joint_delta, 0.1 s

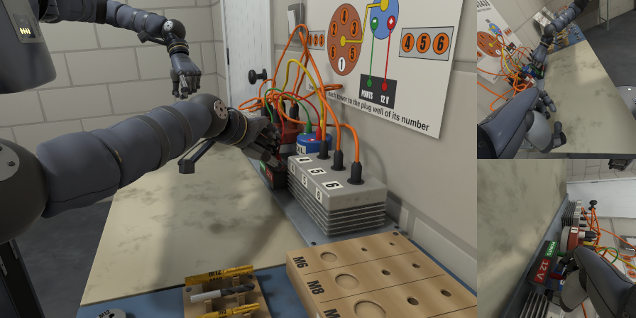R joints 29 42 -52 106 26 -34 -38, 576 -132 59, 75 -13 -64, 17 98 0, 8, tips 17 31 106, 18 63 108, 7 43 74, -10 40 66, -21 39 60. L joints 90 76 -108 116 115 -48 -42, 393 242 142, -16 -6 -98, -34 94 0, 11, tips 17 -29 106, 18 -65 107, 7 -44 74, -10 -40 66, -22 -39 59. Torso joints 786. Base. Camera 372 -721 321, 18 91 -37, 98 -21 -6

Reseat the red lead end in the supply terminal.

R500500500500500500500496t500503500i501496500m500500500l500500500 L500500500500500500500501t500500500i500500500m500500499l500500500
